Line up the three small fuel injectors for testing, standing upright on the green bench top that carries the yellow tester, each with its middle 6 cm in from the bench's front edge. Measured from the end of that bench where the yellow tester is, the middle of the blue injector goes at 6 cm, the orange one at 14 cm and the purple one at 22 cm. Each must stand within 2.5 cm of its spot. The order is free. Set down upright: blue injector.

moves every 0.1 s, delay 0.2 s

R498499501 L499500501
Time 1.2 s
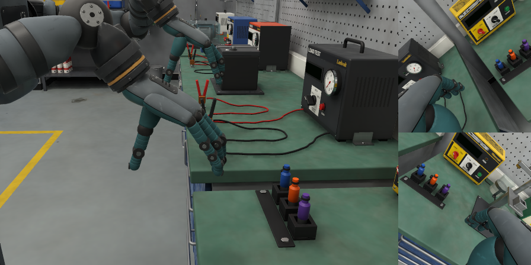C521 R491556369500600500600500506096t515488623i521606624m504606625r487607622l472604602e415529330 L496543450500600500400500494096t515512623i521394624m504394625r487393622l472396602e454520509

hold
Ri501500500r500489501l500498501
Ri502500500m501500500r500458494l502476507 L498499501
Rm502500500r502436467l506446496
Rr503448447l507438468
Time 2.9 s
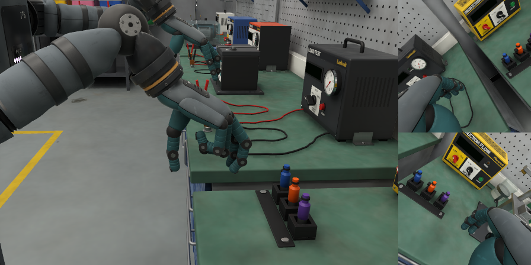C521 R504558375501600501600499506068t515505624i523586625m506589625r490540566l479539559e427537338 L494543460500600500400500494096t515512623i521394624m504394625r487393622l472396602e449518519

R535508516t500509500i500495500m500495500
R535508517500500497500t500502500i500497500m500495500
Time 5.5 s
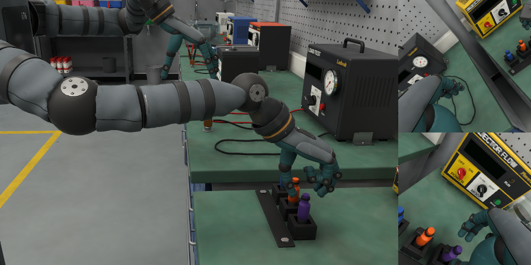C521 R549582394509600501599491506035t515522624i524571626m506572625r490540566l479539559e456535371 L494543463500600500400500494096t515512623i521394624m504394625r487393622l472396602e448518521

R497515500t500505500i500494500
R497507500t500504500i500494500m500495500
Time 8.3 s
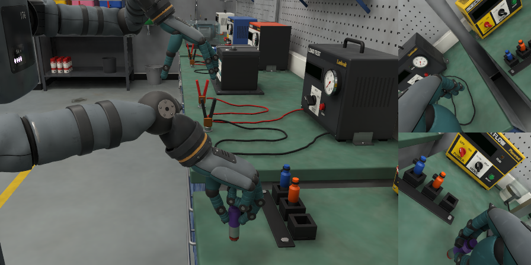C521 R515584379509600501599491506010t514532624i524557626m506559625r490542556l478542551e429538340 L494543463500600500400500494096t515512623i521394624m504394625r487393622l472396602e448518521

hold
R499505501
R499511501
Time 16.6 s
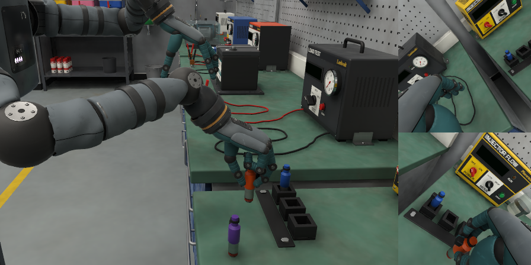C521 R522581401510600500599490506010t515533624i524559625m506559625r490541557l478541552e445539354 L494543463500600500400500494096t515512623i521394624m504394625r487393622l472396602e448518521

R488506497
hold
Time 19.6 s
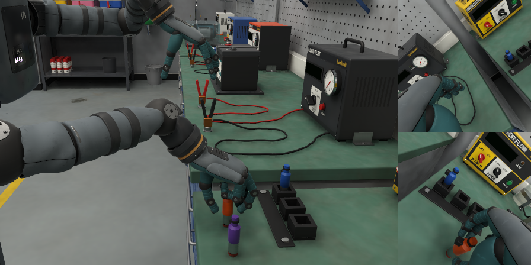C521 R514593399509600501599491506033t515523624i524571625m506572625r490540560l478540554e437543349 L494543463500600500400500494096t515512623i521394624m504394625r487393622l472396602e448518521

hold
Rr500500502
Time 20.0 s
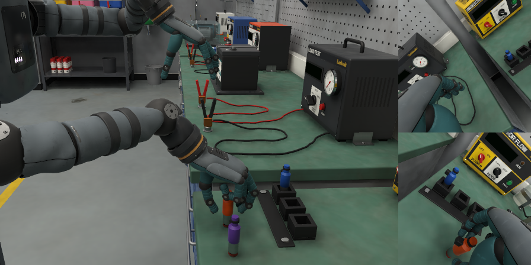C521 R514593399509600501599491506035t515522624i524572625m506572625r490541565l479538558e437543349 L494543463500600500400500494096t515512623i521394624m504394625r487393622l472396602e448518521

Rl500501501
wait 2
R498491500
R498482500
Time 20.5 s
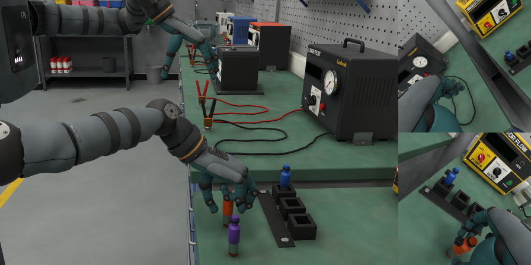C521 R514593399509600501599491506035t515522624i524572625m506572625r490540566l479539559e437543349 L494543463500600500400500494096t515512623i521394624m504394625r487393622l472396602e448518521

R499471501
R501464502
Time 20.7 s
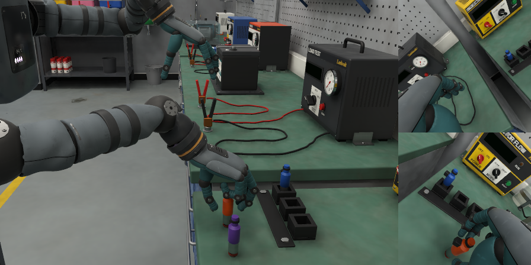C521 R514590399509600501599491506035t515522624i524572625m506572625r490540566l479539559e437543348 L494543463500600500400500494096t515512623i521394624m504394625r487393622l472396602e448518521

R509466508
R519474516
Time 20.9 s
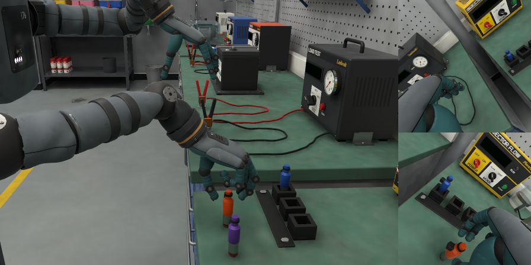C521 R514584399509600501599491506035t515522624i524572625m506572625r490540566l479539559e438540348 L494543463500600500400500494096t515512623i521394624m504394625r487393622l472396602e448518521

R530486525
R537496531
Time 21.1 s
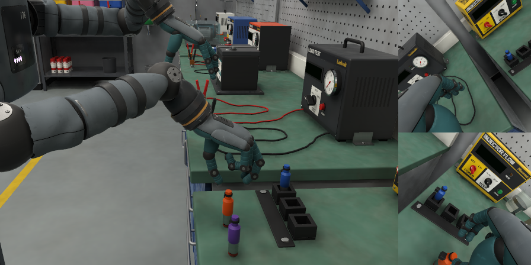C521 R517577401509600501599491506035t515522624i524572625m506572625r490540566l479539559e440538349 L493543463500600500400500494096t515512623i521394624m504394625r487393622l472396602e448518521

R540501533
R540502533
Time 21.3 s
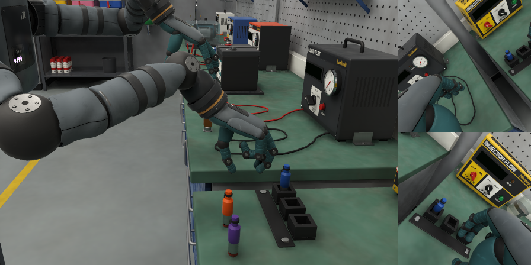C521 R524575407508600501599492506035t515522624i524572625m506572625r490540566l479539559e446537355 L494543463500600500400500494096t515512623i521394624m504394625r487393622l472396602e448518521

R537502530
R531502525
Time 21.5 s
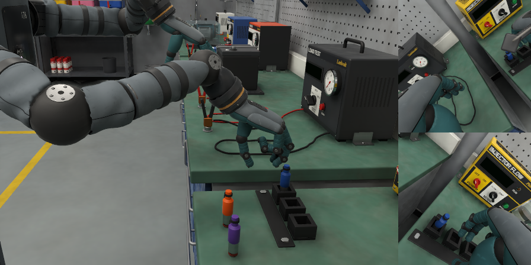C521 R534575414508600501599492507035t515522624i524572625m506572625r490540566l479539559e453536365 L494543463500600500400500494096t515512623i521394624m504394625r487393622l472396602e448518521

R520504517
R511506510
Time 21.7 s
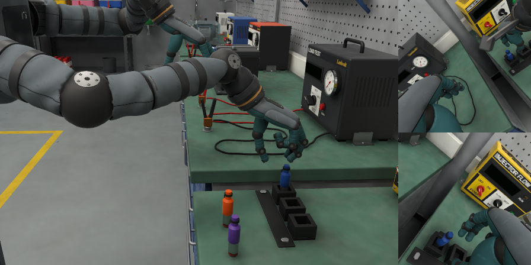C521 R540576419507600501600493507035t515522624i524572625m506572625r490540566l479539559e458534376 L494543463500600500400500494096t515512623i521394624m504394625r487393622l472396602e448518521

R504505503
R500501500
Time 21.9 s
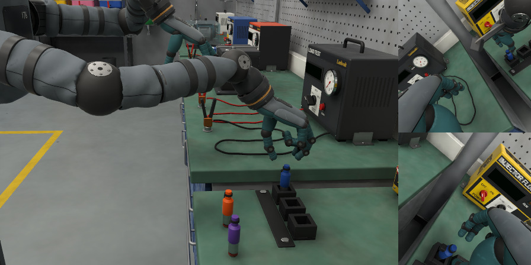C521 R545576423508600501600492507035t515522624i524572625m506572625r490540566l479539559e460532383 L494543463500600500400500494096t515512623i521394624m504394625r487393622l472396602e448518521

hold
hold
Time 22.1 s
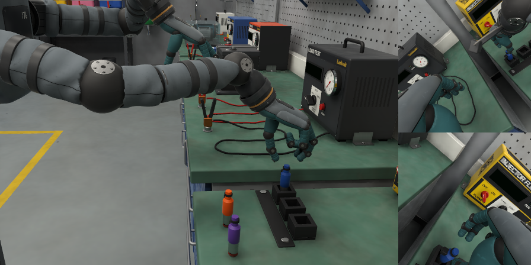C521 R547578424508600500599492507035t515522624i524572625m506572625r490540566l479539559e461532386 L494543463500600500400500494096t515512623i521394624m504394625r487393622l472396602e448518521

hold
hold
R498500499
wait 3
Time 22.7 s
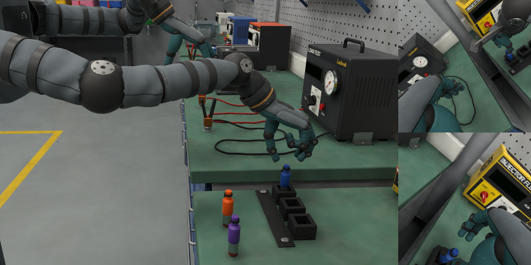C521 R547578424509600500599491506035t515522624i524572625m506572625r490540566l479539559e461532386 L494543463500600500400500494096t515512623i521394624m504394625r487393622l472396602e448518521

R497506499
R497515499e500502504
R498523499e500502506
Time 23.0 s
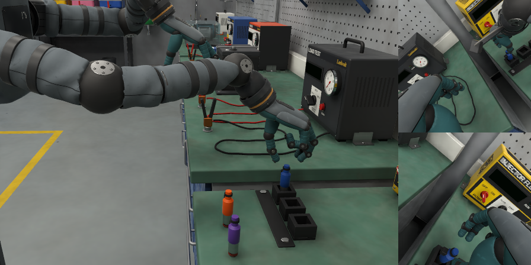C521 R547578424509600500599491506035t515522624i524572625m506572625r490540566l479539559e461532386 L494543463500600500400500494096t515512623i521394624m504394625r487393622l472396602e448518521

R498525499t500501500i500498500m500498500
R497521500t500504500i500496500m500496500
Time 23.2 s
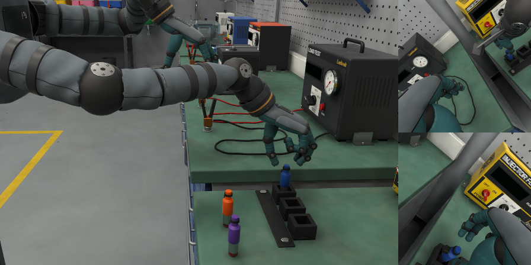C521 R547581424508600500599492506035t515522624i524572625m506572625r490540566l479539559e461533386 L494543463500600500400500494096t515512623i521394624m504394625r487393622l472396602e448518521

R497515500i500496500
R498507499i500495500m500496500
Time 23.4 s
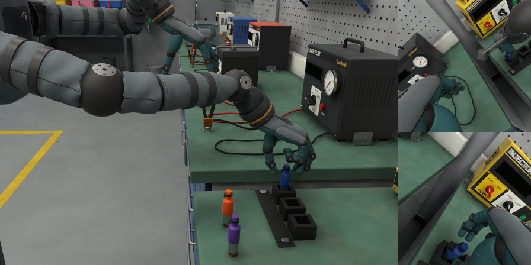C521 R547587424509600500599491506035t515522624i524571625m506572625r490540566l479539559e460534387 L494543463500600500400500494096t515512623i521394624m504394625r487393622l472396602e448518521

Rt500503500i500495500m500496500
Ri500495500m500496500
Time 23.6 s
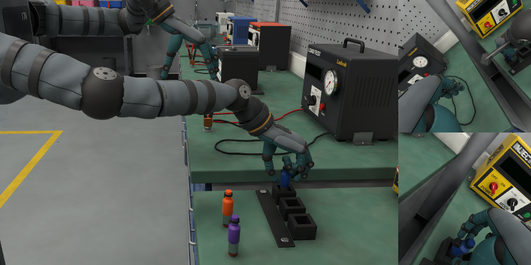C521 R547591424508600501599492506029t515525624i524568625m506569625r490540566l479539559e460535388 L494543463500600500400500494096t515512623i521394624m504394625r487393622l472396602e448518521

R497499500i500495500m500496500
Rt500503500i500495500m500496500
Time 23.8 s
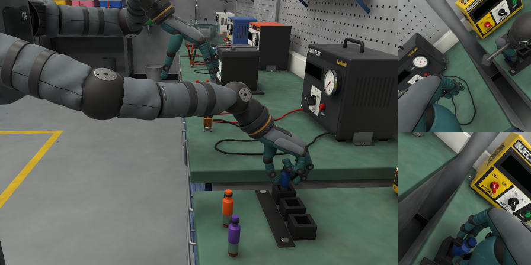C521 R547591424509600500599491506025t515526624i524565625m506567625r490540566l479539559e460536388 L494543463500600500400500494096t515512623i521394624m504394625r487393622l472396602e448518521

Ri500495500m500496500
Rt500503500i499495500m500496500
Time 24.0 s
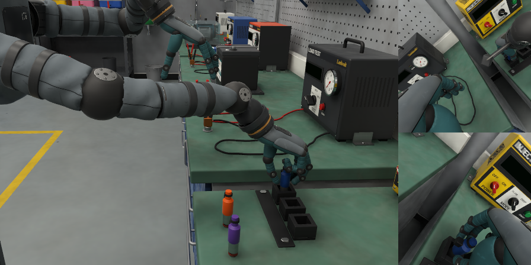C521 R547591424509600501599491506021t515527624i524562625m506565625r490540566l479539559e460536388 L494543463500600500400500494096t515512623i521394624m504394625r487393622l472396602e448518521

Rt500503500i499495500m500496500
Rt500503500m500496500
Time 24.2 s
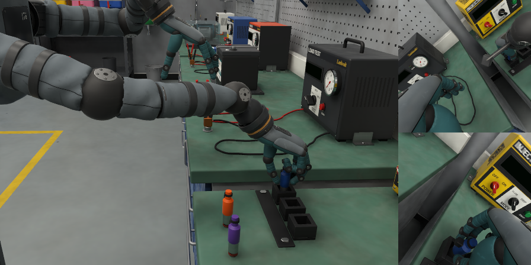C521 R547591424509600501599491506018t515528624i524560625m506563625r490540566l479539559e460536388 L494543463500600500400500494096t515512623i521394624m504394625r487393622l472396602e448518521

Rt500499500i500500499m500496500
R497498499t501503499i500497499m500499499
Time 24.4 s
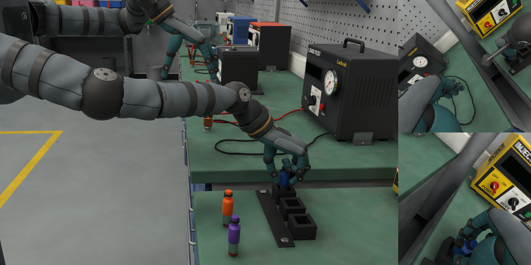C521 R547591424509600500599491506014t515530624i524558626m506560625r490540566l479539559e460536388 L494543463500600500400500494096t515512623i521394624m504394625r487393622l472396602e448518521

R497491499t501509497i499495498m500498498r500500498l500500498
R498481500t501512497m500498498r500500497
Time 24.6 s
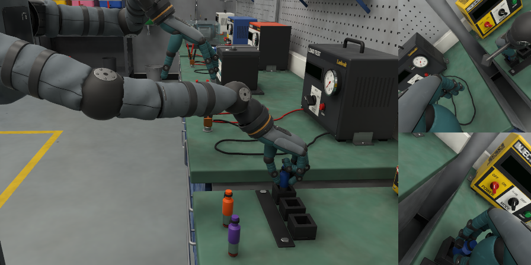C521 R547591424509600501599491506013t515530624i524557626m506559625r490540566l479539559e460536388 L494543463500600500400500494096t515512623i521394624m504394625r487393622l472396602e448518521

R498468500l501500497
R494462499t501509498i499495498m500497499r500500497
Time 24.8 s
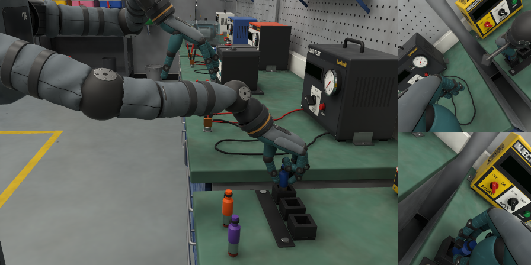C521 R547591424508600500599492506013t515529624i524556625m506558625r490540566l479539559e460535387 L494543463500600500400500494096t515512623i521394624m504394625r487393622l472396602e448518521

R481474497i499494498r500500497l501501498
R467490495t501509498m500496498l500500498
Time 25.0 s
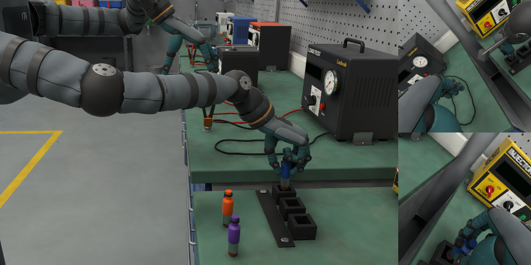C521 R547584424509600500599491506011t515531624i524556625m506559625r490540564l479539557e461533386 L494543463500600500400500494096t515512623i521394624m504394625r487393622l472396602e448518521

R457502493t501511497i498493498m500495498r500500497l500500498e487513467
R450510492t502512497l500500498
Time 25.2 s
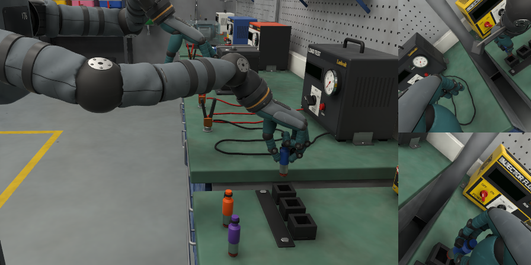C521 R544577424509600500599491506011t515531624i524556625m506559625r490540562l479540556e460531380 L494543463500600500400500494096t515512623i521394624m504394625r487393622l472396602e448518521

R449514492t502513497m500494498r500501497l500501498
R453515493i499492497l500501498
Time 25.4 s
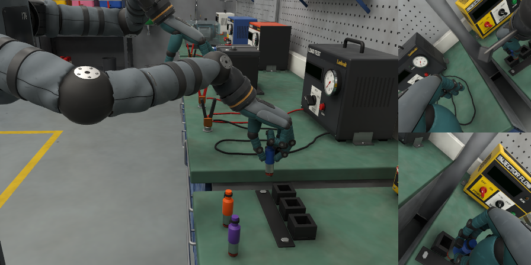C521 R535577422509600500599491506011t515531624i524556625m506558625r490540561l479540555e457533372 L494543463500600500400500494096t515512623i521394624m504394625r487393622l472396602e448518521

R464513495r500501498l500501498
R475511497r500501498
